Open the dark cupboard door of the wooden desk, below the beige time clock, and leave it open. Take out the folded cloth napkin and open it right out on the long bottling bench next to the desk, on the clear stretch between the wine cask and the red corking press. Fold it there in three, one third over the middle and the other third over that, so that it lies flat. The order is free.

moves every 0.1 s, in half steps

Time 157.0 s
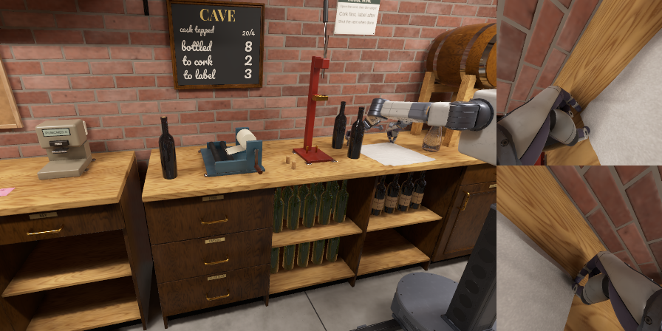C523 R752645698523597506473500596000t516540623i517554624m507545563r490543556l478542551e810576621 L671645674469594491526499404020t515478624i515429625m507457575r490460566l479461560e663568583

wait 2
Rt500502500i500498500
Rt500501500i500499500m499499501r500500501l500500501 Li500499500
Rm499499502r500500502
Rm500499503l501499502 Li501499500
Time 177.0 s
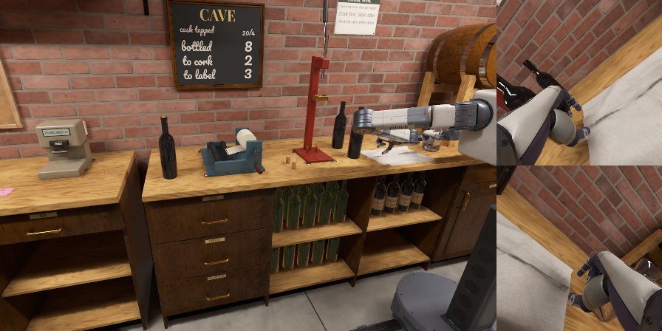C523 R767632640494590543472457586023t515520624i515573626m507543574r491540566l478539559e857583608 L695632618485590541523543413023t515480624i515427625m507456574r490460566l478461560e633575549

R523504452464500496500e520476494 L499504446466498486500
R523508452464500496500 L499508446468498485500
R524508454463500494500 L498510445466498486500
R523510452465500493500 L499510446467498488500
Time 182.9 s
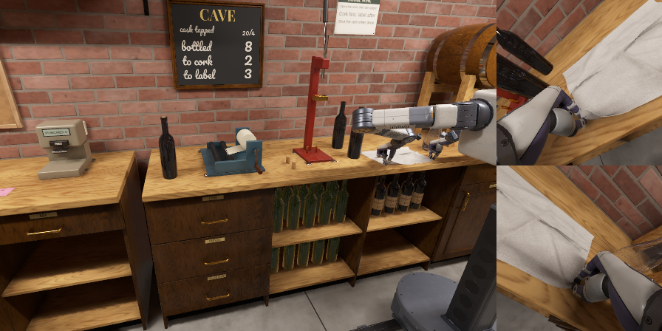C523 R775645623500600501473499596000t515539624i516554626m506543574r491540566l478539559e864580605 L694645599500600501528501404000t516461625i517447626m507456574r490460566l478461560e629572541

Lt499494500i500501500
R502508499t500506500i501494498 Lt500497499i501505499
Rt500505499 Lt500493497i501510497m500500499r500500499l500500499
Rt500509497i501489496m500500498r500501498l501501499 Lt501489496i503515495m500500497r500500497l501500497
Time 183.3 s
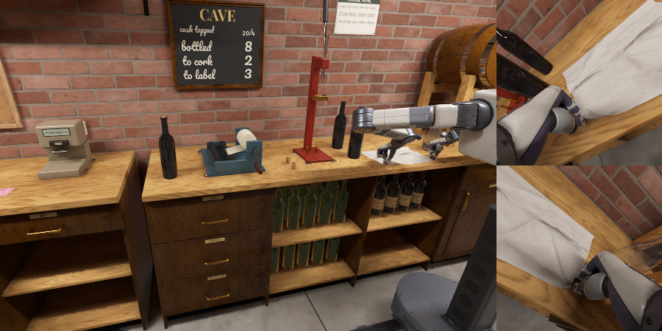C523 R775644622500600500473500596000t515540625i517555626m506543574r491540566l478539559e864580605 L694644599500600500528500404000t515459625i516446626m507456574r490460566l478461559e629572541

Rt501511495i502485495m500500497r500500497l501500497 L500506500
Rm500500497l501500497 Li502514495m500500497r500500497l501499497
Rm500500497r500500497l501500497 Lm500500497r500500497l501500497
Rm500500497r499500497 Lm500500497l500500498
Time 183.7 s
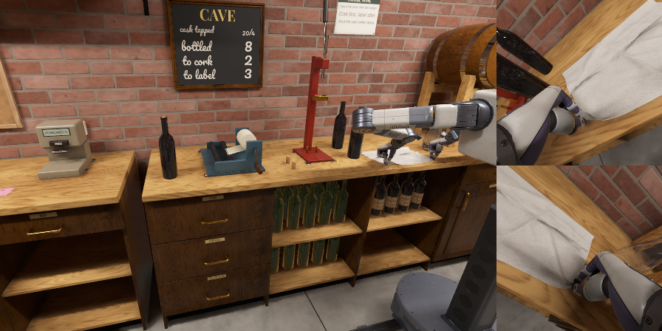C523 R775645623500600500473499596000t515539625i516553626m507543571r491540563l479539556e864580605 L695645599500600500528500404000t514460625i517447626m507456570r490460562l479460556e629572541

Rm500500497l500500498 Lm500500497r500500497l500500498
Rm500500497r500500497l500500498 Lt503488496m500500497l500500498
Rm500500497l500500498 Lm500500497r500499497l500499498
Rm500500497r500501497l500501498 Lm500500497l500499498
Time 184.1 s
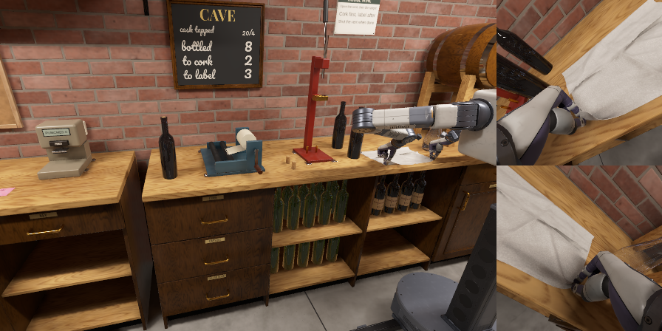C523 R775645623500600500473500596000t515539625i516552626m507544567r490540559l479539554e864580605 L695645599500600500528500404000t513460625i516447626m507456566r491460559l479460553e629572541

Rm500500497l500501498 Lm500500497
R500504500 L498504501m500499498r499499499l500499499
R498498501m500501498r500501498l500501499 L500498500r499499499l500499499
R496488502497500499500 L502488504498500501500m500499499
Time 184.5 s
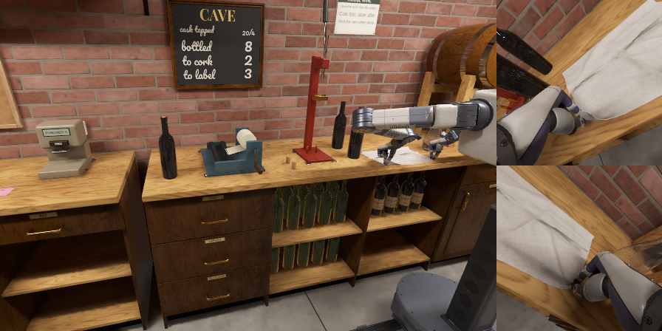C523 R775644623500600500473500596000t515538625i516552626m507544564r490541557l479540552e864580605 L695644599500600500528500404000t513460625i516447626m507455563r490458557l478459552e629572541

R493474504497500499500m500501499r500501499l500501499 L504474507r500499499
R491468505497500499500r499502499 L505468509
R491472505 L505474506497500499500r500499499
R495484503 L503482505
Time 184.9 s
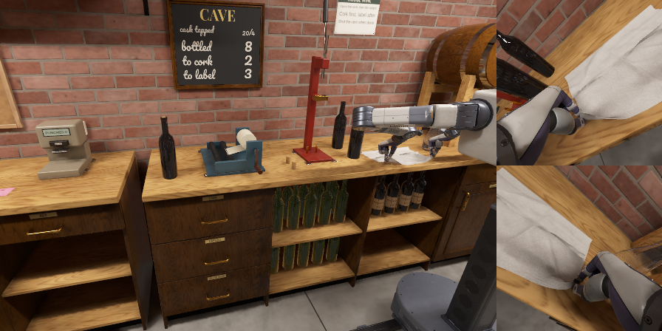C523 R773639623501600498473502596000t515538625i516552626m507545563r490543556l478542551e863578606 L696639600500600498528499404000t513460625i516447626m507455562r490458556l478458551e629570542

R496492502
hold
hold
hold
hold
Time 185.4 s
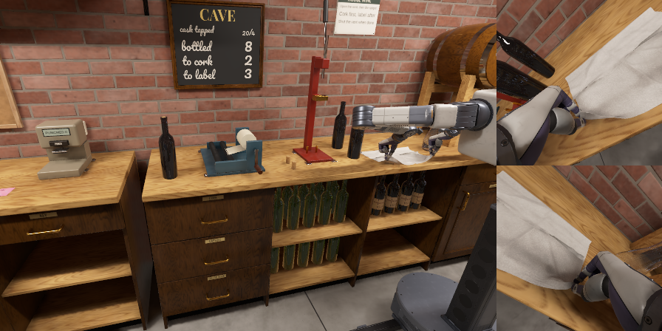C523 R773638623501600498473502596000t515538625i516552626m507545563r490543556l478542551e862577607 L696638601500600498528498404000t513460625i516447626m507455562r490457556l478458551e629569542

R496488509496500497500 L500488509496500502500
R490474519493500495500 L500474522492500506500
R482460534490500494500 L498460539487500509500
R478454545486500491500 L496454554480498510500e525458557
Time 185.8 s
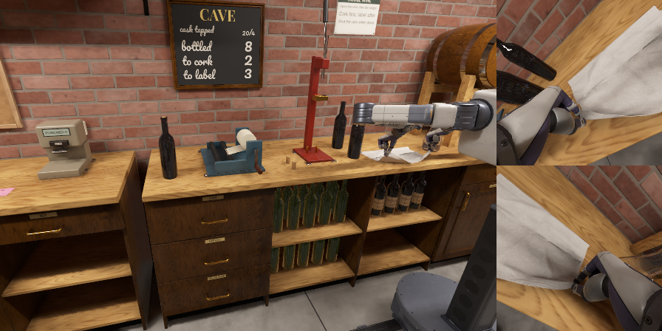C523 R771632628504600493473508596000t515538625i516552626m507545563r490543556l478542551e860574609 L695632606496600491528493404000t513460625i516447626m507455562r490457556l478458551e631566547

R475456556484500490500 L492456563477498512500
R472464564482500491500e458464528 L489462571475498513500
R473476570480500492500 L486478573474496511500
R474486572479500490500 L480488575475496508500
